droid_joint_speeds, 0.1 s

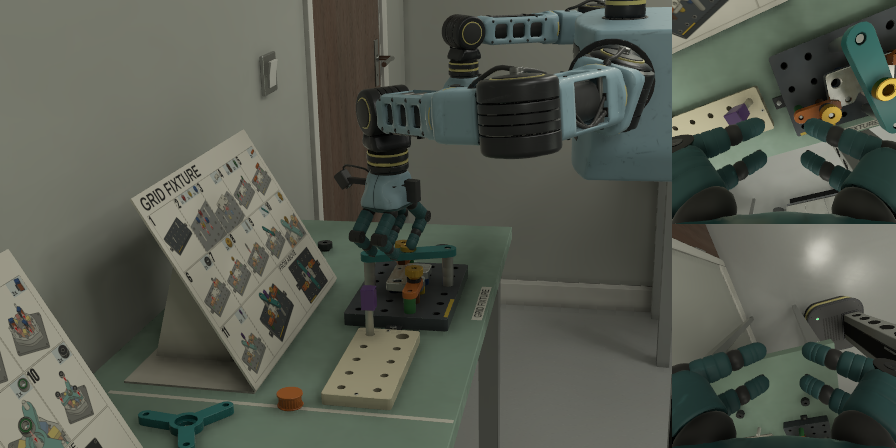R joints 98 92 -95 130 92 -92 -128, 349 -347 150, 0 1 -100, -97 25 0, 30, tips 19 -23 109, 19 23 109, -19 23 109, -19 -22 109. L joints 106 74 -111 128 -89 83 -57, 373 265 115, -1 -1 -100, -35 -94 1, 33, tips 19 25 109, 19 -25 110, -19 -24 109, -19 24 109. Torso joints 728. Base. Camera 89 1582 596, 26 -92 -30, -97 -25 -5

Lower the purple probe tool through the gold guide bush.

[0.00, -0.01, 0.00, 0.00, 0.00, 0.00, 0.00, 0.73, 0.000, 0.000, 0.000, 0.000, 0.000, 0.000, 0.000, 0.000, 0.000, 0.000, 0.000, 0.000, -0.12, 0.26, -0.02, -0.14, -0.14, -0.07, 0.23, 0.70, 0.000, 0.000, 0.000, 0.000, 0.000, 0.000, 0.000, 0.000, 0.000, 0.000, 0.000, 0.000, 0.000, 0.000, 0.000, 0.00]
